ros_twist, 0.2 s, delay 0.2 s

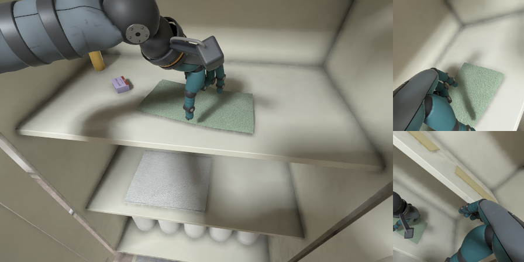R 291 -35 1314, 32 -8 -94, 94 -6 33, 96, tips 15 -12 123, 21 106 124, 4 106 125, -13 107 122, -28 104 102. L 478 37 1009, 9 -6 -99, -83 55 -11, 58, tips 15 3 125, 15 -96 125, 6 -44 74, -10 -40 66, -21 -39 60. Camera 134 11 1262, 70 9 -71, 13 -99 0

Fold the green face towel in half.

right_twist: {linear: {x: 0.000, y: 0.002, z: 0.000}, angular: {x: 0.00, y: 0.00, z: 0.00}}
right_gripper: {position: 0.096}
right_thumb: {thumb_x: 0.000, thumb_y: 0.000, thumb_z: 0.000}
right_index: {index_x: 0.000, index_y: 0.000, index_z: 0.000}
right_middle: {middle_x: 0.000, middle_y: 0.000, middle_z: 0.000}
right_ring: {ring_x: 0.000, ring_y: 0.000, ring_z: 0.000}
right_little: {little_x: 0.000, little_y: 0.000, little_z: 0.000}
left_twist: {linear: {x: 0.086, y: 0.032, z: -0.023}, angular: {x: 0.13, y: 0.13, z: -0.65}}
left_gripper: {position: 0.058}
left_thumb: {thumb_x: 0.000, thumb_y: 0.000, thumb_z: 0.000}
left_index: {index_x: 0.000, index_y: 0.000, index_z: 0.000}
left_middle: {middle_x: 0.000, middle_y: 0.000, middle_z: 0.000}
left_ring: {ring_x: 0.000, ring_y: 0.000, ring_z: 0.000}
left_little: {little_x: 0.000, little_y: 0.000, little_z: 0.000}
